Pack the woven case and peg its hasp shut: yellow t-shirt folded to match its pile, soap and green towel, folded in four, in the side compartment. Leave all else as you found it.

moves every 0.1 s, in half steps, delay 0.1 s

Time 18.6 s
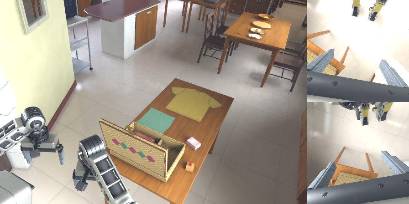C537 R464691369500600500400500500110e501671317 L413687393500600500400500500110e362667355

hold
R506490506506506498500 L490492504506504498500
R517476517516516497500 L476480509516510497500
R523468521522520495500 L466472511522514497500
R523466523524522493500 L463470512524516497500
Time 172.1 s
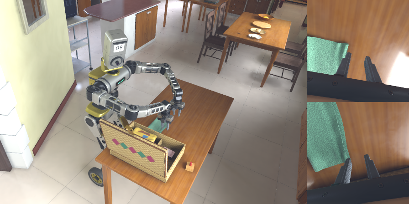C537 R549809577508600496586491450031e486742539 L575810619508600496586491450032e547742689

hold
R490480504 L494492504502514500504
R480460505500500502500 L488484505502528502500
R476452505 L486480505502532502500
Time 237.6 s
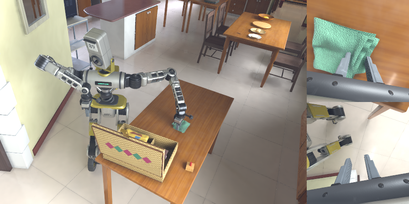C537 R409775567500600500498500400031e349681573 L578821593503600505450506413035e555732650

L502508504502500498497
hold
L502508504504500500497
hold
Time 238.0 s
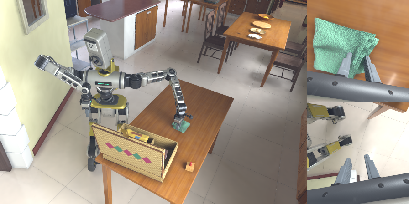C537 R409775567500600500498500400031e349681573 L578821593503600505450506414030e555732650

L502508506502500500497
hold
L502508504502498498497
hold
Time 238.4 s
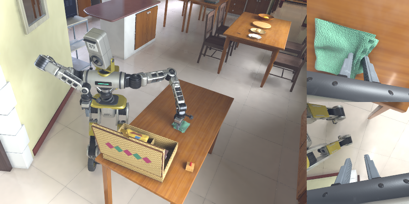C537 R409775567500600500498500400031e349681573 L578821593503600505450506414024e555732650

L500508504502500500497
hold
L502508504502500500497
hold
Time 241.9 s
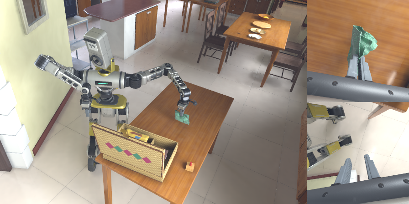C537 R409775567500600500498500400031e349681572 L581792599503600506450507413004e548727661

hold
hold
hold
hold
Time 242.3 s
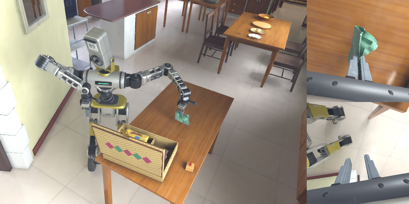C537 R409775567500600500498500400031e349681573 L581792599503600506450507413004e548727661

hold
hold
hold
hold
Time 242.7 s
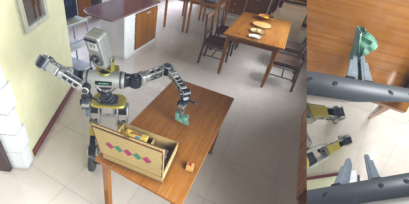C537 R409775567500600500498500400031e349681573 L581792599503600506450507413004e548727661

hold
hold
hold
hold
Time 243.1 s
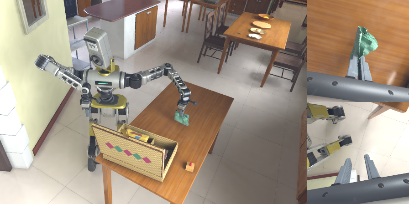C537 R409775567500600500498500400031e349681573 L581792599503600506450507413004e548727661

hold
hold
hold
hold
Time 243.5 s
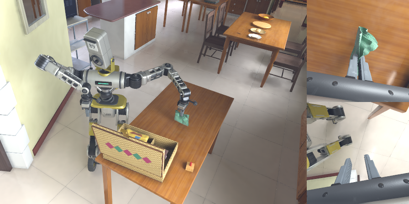C537 R409775567500600500498500400031e349681573 L581792599503600506450507413004e548727661

hold
hold
L498486494500514502500
L495472488500528504500
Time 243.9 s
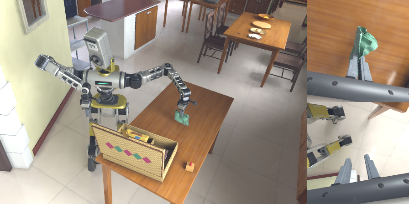C537 R409775567500600500498500400031e349681573 L581792599503600506449507414004e548727661

L495468486498534504500
L495468484498536502500
L495468484498536502500e504506494
L495468486498534504500
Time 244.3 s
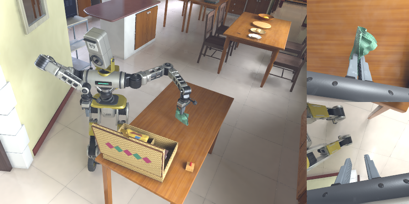C537 R409775567500600500498500400031e349681572 L580785596502600504429505430004e549726660

L495468486498534504500
L495466484498534502500
L495466484498534502500
L495466486498534502500
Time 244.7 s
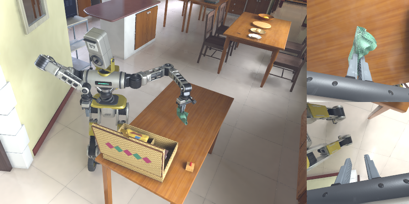C537 R409775567500600500498500400031e349681573 L579777593501600502413502450004e550726658

L495468486498534502500
L495470484498534502500
L491482478498536502500e509510488
L485492473498536502500
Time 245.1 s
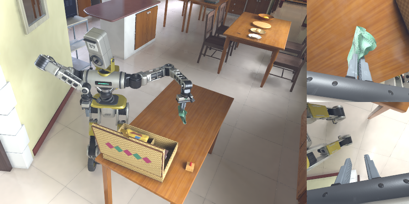C537 R409775567500600500498500400031e349681573 L577770589500600500403500475004e551726656

L483494469496536500500
L483492469496536500500
L483494469496538500500
L485496469498538500500
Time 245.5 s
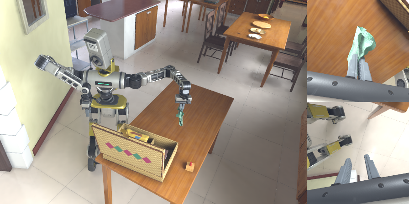C537 R409775567500600500498500400031e349681573 L574769583500600498400500502004e553727652

L485496467498536500500
L483494467496536500500
L483496469496538500500
L485496469496538500500e511512476
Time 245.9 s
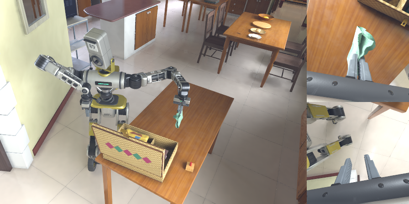C537 R410775567500600500498500400031e349681573 L571768577499600496404500527004e556727648

L485494467496536500500
L485492467496536500500
L485494469496536498500
L485496469496536498500
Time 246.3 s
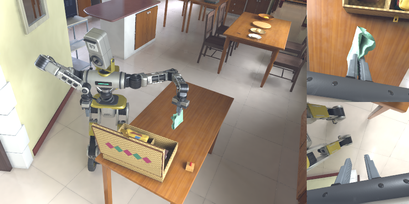C537 R409775567500600500498500400031e349681573 L567767569498600494417502556004e558729643

L485496469496536498500
L483494469496538498500
L483494469496538498500
L485494469496536498500
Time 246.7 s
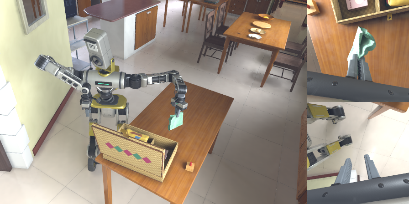C537 R409775567500600500498500400031e349681573 L563766562498600491436505577004e560729637

L485494469496536498500
L483496469496536498500
L483496469496536496500
L483494469496536496500
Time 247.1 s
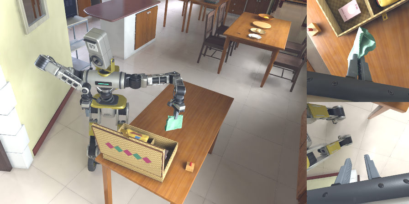C537 R409775567500600500498500400031e349681573 L560765556497599489459508591004e561729632

L485494469496536498500
L485494469496538498500
L485494467496538496500
L483494465494536496500
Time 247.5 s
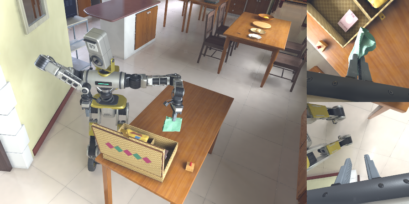C537 R410775567500600500498500400031e349681573 L557763549496599487486512598004e562729625

L480500459494532496500
L476506451492528496500
L474506449490526496500
L474504451490526498500
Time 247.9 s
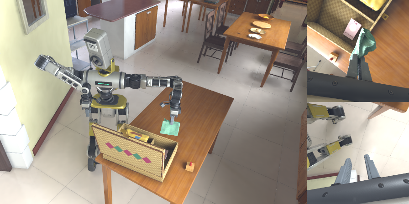C537 R409775567500600500498500400031e349681573 L552764539496599484510517598004e562730618

L474504451492526498500
L474506449492526496500
L472506449490526496500
L472506451490524496500
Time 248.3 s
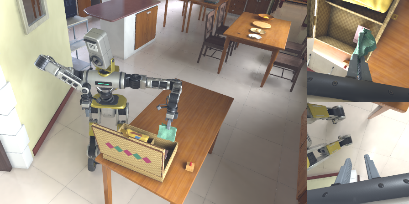C537 R409775567500600500498500400031e349681573 L546765528494597478530522593004e562731609

L472510451492514498500
L470516447494504500500
L470518445494500500500e492502456
L470518447494500500500e490502458
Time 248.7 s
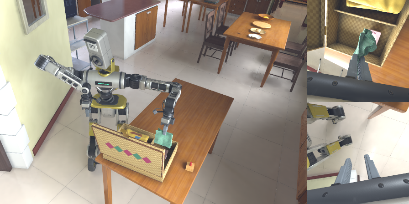C537 R410775567500600500498500400031e349681573 L539767517493596474538527589004e560733600

L470518447494500500500e488506457
L470520447494500502500e486508457
L470518447494500502500e484506457
L468518449494500500500
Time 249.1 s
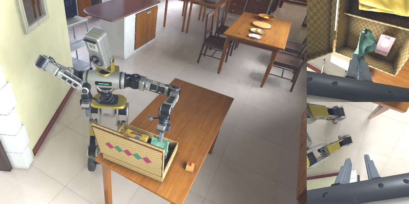C537 R409775567500600500498500400031e349681573 L533772505493595470538530587004e557734591

L466520446494500500500
L468522449494500502500
L480530461
L489540474
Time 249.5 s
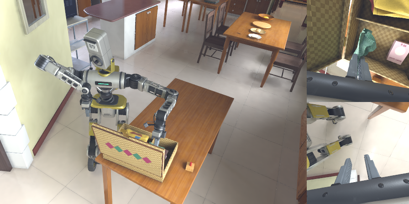C537 R409775567500600500498500400031e349681573 L526776494492594467538534586004e553736581

L493546482
L493542486
L496526492
hold
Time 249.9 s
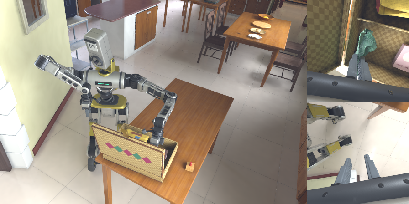C537 R409775567500600500498500400031e349681573 L524785490492594466538534586004e551739578

L500500500
hold
hold
hold
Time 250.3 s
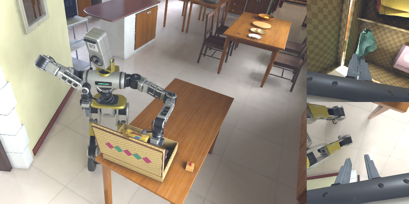C537 R409775567500600500498500400031e349681573 L524786490492594466538534586004e550739577

L496518492
L493534484
L495528488
hold
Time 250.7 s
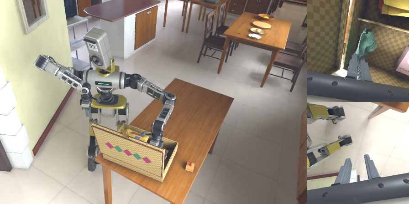C537 R409775567500600500498500400031e349681573 L523790488492594467538534586004e549740576

hold
hold
hold
hold
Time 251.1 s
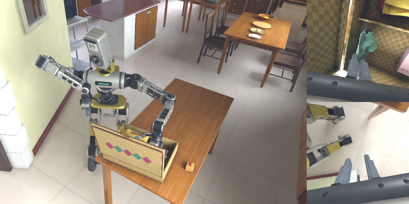C537 R409775567500600500498500400031e349681573 L523791488492594466538534586004e549741576

L500500500
hold
hold
hold
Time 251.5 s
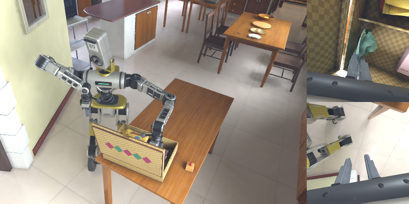C537 R409775567500600500498500400031e349681573 L523791488492594466538534586004e549741575

hold
hold
hold
hold
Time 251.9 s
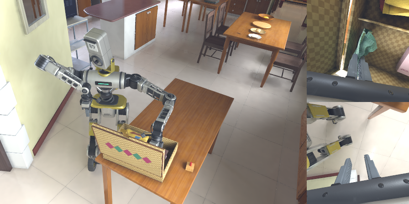C537 R409775567500600500498500400031e349681573 L523791488492594466538534586004e549741575

hold
hold
hold
hold
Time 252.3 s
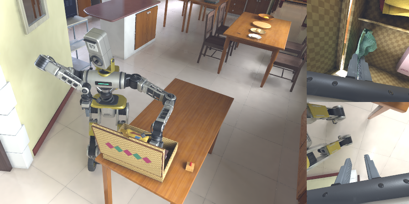C537 R409775567500600500498500400031e349681573 L523791488492594466538534586004e549741575

hold
hold
hold
L500516500
L500532500
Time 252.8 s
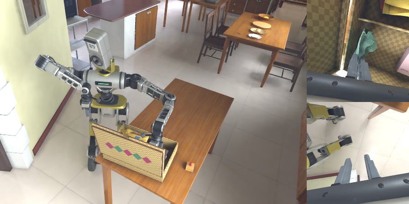C537 R409775567500600500498500400031e349681573 L523791488492594466538534586004e549741575

L500540500
L502536502
L505528512
L511520521
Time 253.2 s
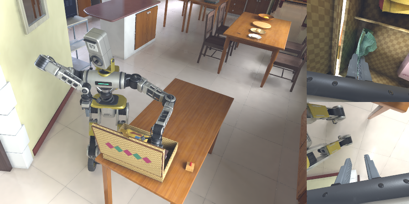C537 R409775567500600500498500400031e349681573 L523797488492594466538534586004e549743576

L513518527
L513518529
L513522527502500498500
L511528528504500498500
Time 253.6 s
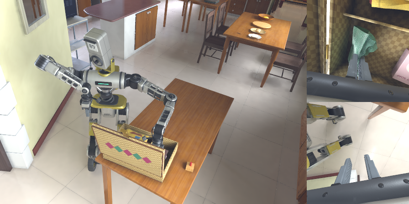C537 R409775567500600500498500400031e349681573 L526802493492594466538534586004e552744581

L513532529504500498500
L513532529504500498500
L511532524506500498500
L507532520508500496500
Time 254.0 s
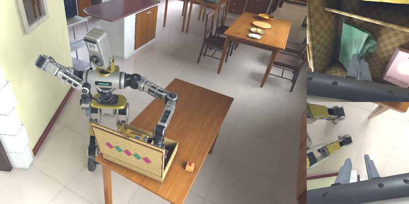C537 R409775567500600500498500400031e349681573 L529809499494595469538531587004e554745584

L505532516508500496500
L505528514508500496500
L504516508
hold
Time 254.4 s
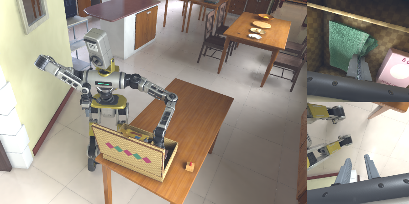C537 R409775567500600500498500400031e349681573 L530816503496597474539525589004e553746584

hold
hold
L502500502500500500528
L502500504
L504500504
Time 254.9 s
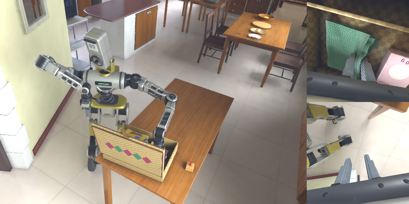C537 R409775567500600500498500400031e349681573 L531816504497597475539524589030e553746584

hold
L500500502
hold
L500498502
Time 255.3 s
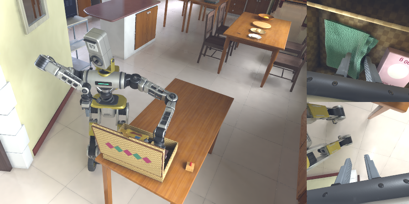C537 R409775567500600500498500400031e349681573 L531816504497597475539524589032e554746585

hold
hold
hold
L504502510512500495500
L509504518522500491500
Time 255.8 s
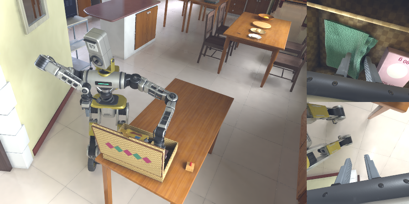C537 R409775567500600500498500400031e349681573 L531816505497597475539524589032e554746585

L509502522524500489500
L509498522524500489500
L507478512
L506456504
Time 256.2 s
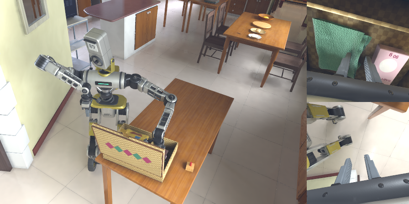C537 R409775567500600500498500400031e349681573 L533816509504600492540506591032e551746581

L506442506500500502500
L506440510500500506500e513472517
L504440510498500506500
L504444508498500506500
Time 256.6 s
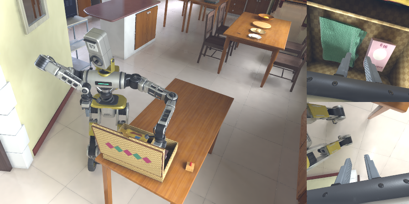C537 R409775567500600500498500400031e349681573 L534805511503600493540505591032e553742583

L500466506
hold
L500500500
hold
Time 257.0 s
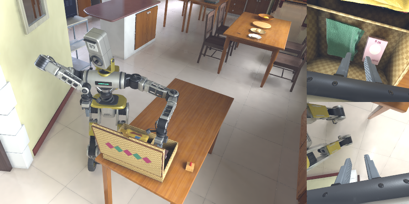C537 R409775567500600500498500400031e349681573 L534797512500600492540507591032e555739585

L502498504500500500508
L511482528504500498500
L526466557506500496500
L537474580508500498500
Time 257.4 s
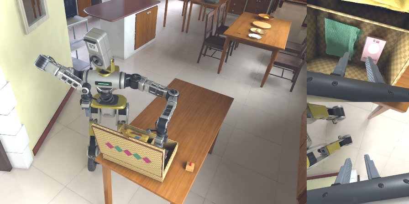C537 R409775567500600500498500400031e349681573 L535796514501600494540506591040e556738587

L540492592508500502500
L542502598508500504500
L538500594506500502500
L523498559
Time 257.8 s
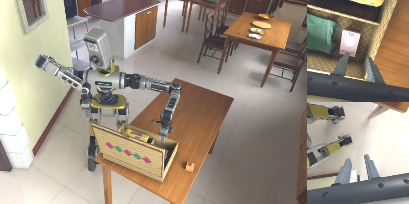C537 R410775567500600500498500400031e349681573 L543792531501600498540502592040e561734604

hold
hold
hold
L498522500
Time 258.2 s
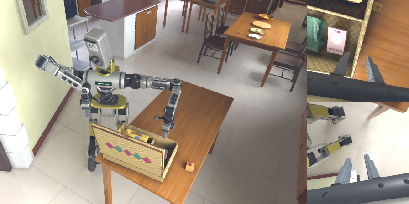C537 R409775567500600500498500400031e349681573 L547792541500600500540500592040e562733611

L498546500
L496556498
L496552498
L498532500
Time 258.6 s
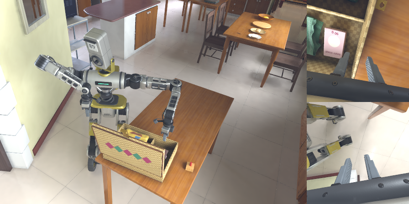C537 R410775567500600500498500400031e349681573 L547800541500600500540500592040e562733610

L500510500
hold
hold
L500500500500500500460
hold
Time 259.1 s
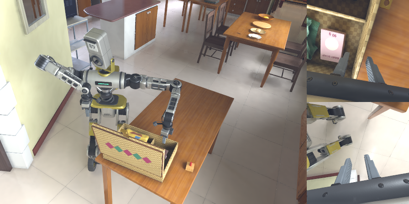C537 R409775567500600500498500400031e349681573 L546804541500600500540500592040e562734609

hold
hold
hold
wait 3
L506500496500502500500
